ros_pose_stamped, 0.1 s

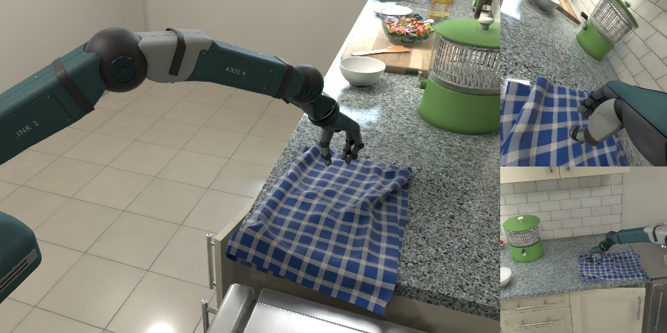R 601 -535 962, 0 0 -100, 70 -72 0, 31, tips 15 24 124, 21 70 126, 4 70 125. Camera -310 -640 1523, 79 27 -55, 33 -94 1
pose: {position: {x: 0.6010, y: -0.5355, z: 0.9617}, orientation: {x: 0.927, y: 0.376, z: 0.000, w: 0.000}}
gripper: {position: 0.0307}
thumb: {thumb_x: 0.0147, thumb_y: 0.0241, thumb_z: 0.1239}
index: {index_x: 0.0213, index_y: 0.0697, index_z: 0.1255}
middle: {middle_x: 0.0043, middle_y: 0.0699, middle_z: 0.1254}

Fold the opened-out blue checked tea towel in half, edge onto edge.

pose: {position: {x: 0.6032, y: -0.5413, z: 0.9385}, orientation: {x: 0.928, y: 0.372, z: 0.002, w: 0.005}}
gripper: {position: 0.0312}
thumb: {thumb_x: 0.0147, thumb_y: 0.0236, thumb_z: 0.1240}
index: {index_x: 0.0212, index_y: 0.0699, index_z: 0.1256}
middle: {middle_x: 0.0043, middle_y: 0.0701, middle_z: 0.1254}
